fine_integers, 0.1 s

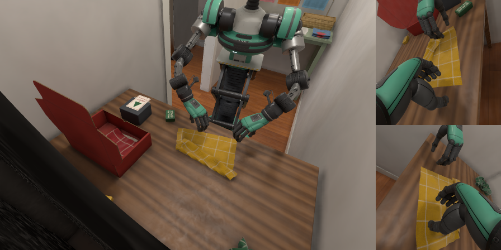R 614 -75 74, 2 4 -100, 31 95 4, 51, tips 15 14 125, 21 80 125, 4 80 125, -13 80 122, -28 82 109. L 603 138 75, 2 -4 -100, -47 88 -4, 52, tips 15 -14 124, 21 -80 125, 4 -80 126, -12 -80 122, -28 -82 110. Base. Camera 1236 87 694, -67 -23 -70, -36 93 4
61387,-7522,7387,4857,30856,625,5059,1521,1422,12463,2116,7996,12515,383,7968,12505,-1267,8043,12171,-2771,8230,10912,60285,13837,7463,-7561,30342,-620,5162,1506,-1355,12417,2095,-8024,12526,438,-8010,12556,-1244,-8030,12169,-2753,-8244,10966,0,0,0

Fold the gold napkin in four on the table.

61830,-9511,6117,3772,31044,418,5047,1532,1401,12467,2116,7926,12515,380,8000,12503,-1272,8081,12168,-2769,8200,10910,60283,11327,6290,-7109,30490,-420,5117,1474,-1301,12459,2099,-8003,12524,437,-7995,12554,-1247,-8010,12167,-2757,-8311,10985,-2,-4,0
